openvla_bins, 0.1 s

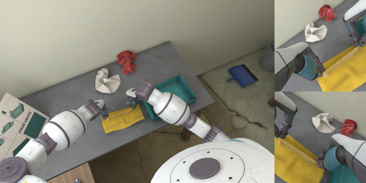R -24 89 1370, 4 70 71, -46 -62 63, 0, tips 19 54 153, 30 63 155, 6 61 155. L -191 147 1340, 19 65 74, 22 71 -67, 0, tips 16 -53 153, 30 -60 154, 5 -66 156. Base. Camera 2007, -4 -52 -85

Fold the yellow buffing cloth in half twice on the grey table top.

128 127 129 126 129 128 0 128 128 128 128 128 128 128 128 128 128 128 129 128 128 128 0 128 128 128 128 128 128 128 128 128 128 128 128
